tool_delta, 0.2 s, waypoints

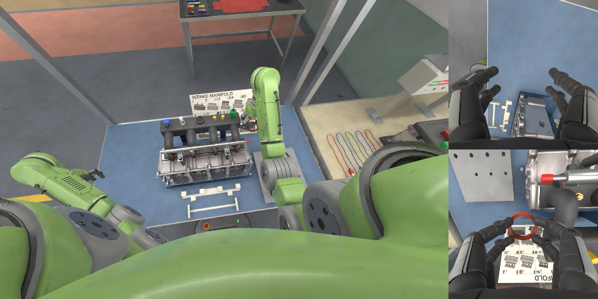R 136 622 447, 0 100 1, -99 0 -14, 32, tips 19 -23 146, 18 25 146, -18 23 145, -18 -24 146. L -554 699 163, 1 100 0, -32 0 95, 84, tips 18 50 146, 18 -50 147, -18 -50 147, -18 50 147. Base. Camera 936, 0 89 45, 100 0 0

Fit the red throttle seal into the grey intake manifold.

R489539451499501500485t499507498i500488496m500488496r500515495 L500500500500500500501t500500500i500500500m500500500r500500500 B500500500
